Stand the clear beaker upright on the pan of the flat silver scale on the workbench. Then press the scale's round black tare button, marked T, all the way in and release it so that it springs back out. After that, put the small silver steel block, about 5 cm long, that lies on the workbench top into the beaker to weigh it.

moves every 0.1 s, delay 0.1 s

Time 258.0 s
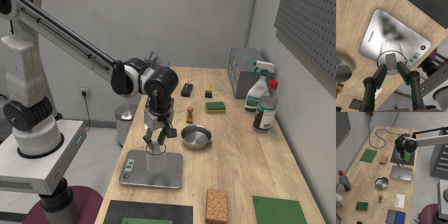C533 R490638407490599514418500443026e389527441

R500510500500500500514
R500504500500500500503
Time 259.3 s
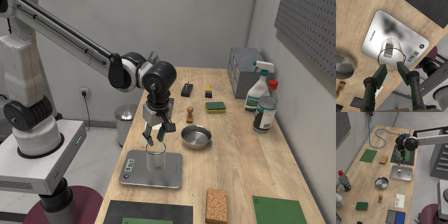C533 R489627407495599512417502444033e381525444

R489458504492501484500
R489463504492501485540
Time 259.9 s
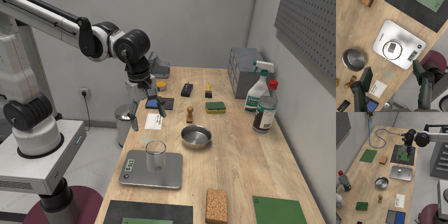C533 R485612409516599501419514443090e360522453

hold
hold
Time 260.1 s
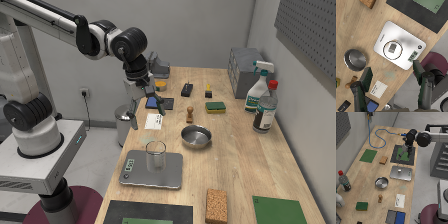C533 R485611409517599500419514443090e359522453

hold
hold
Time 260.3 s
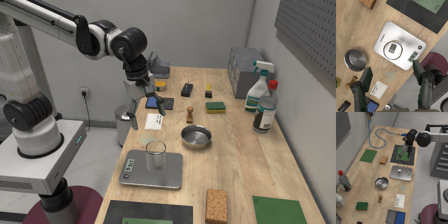C533 R485611409517599500419514443090e359522453

hold
hold
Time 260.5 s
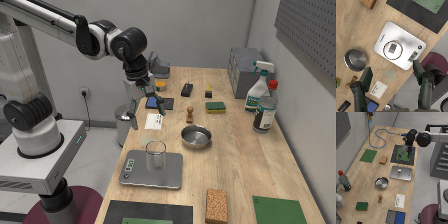C533 R485611409517599500419514443090e359522453

hold
hold
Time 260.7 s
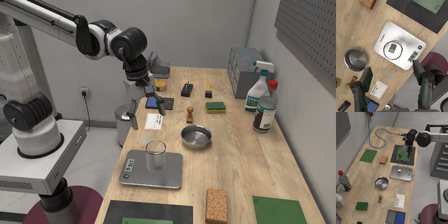C533 R485611409517599500419514443090e359522453

hold
hold
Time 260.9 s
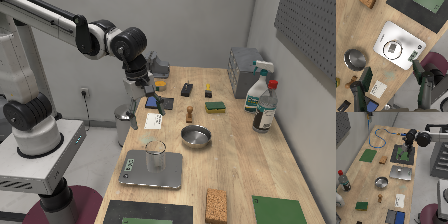C533 R485611409517599500419514443090e359522453

done
